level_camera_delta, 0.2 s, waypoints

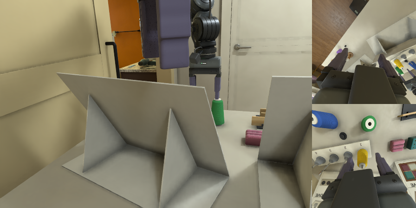R 151 214 720, 0 100 0, 93 0 -36, 68. L 5 25 275, 0 100 0, -21 0 98, 94. Base. Camera 355, -2 31 95, 100 6 0

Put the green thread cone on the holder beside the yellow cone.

R529503534500500500500 L500500500 B500500500
